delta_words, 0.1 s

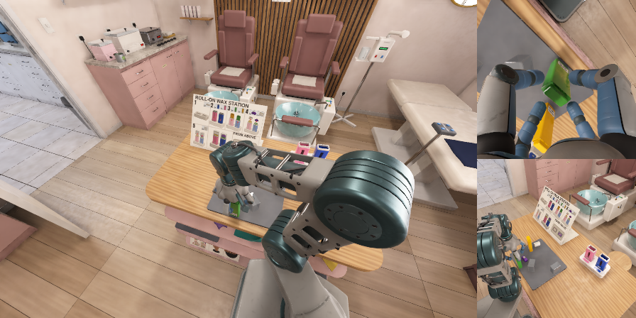R -18 576 314, 4 100 8, -95 2 32, 57, tips 0 -38 157, 38 0 157, 0 38 157, -38 0 157. Base. Camera 1567, 0 74 67, 100 0 0

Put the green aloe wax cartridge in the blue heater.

R right 0 close 20t500512500i489500500m500488500r511500500 B500500500
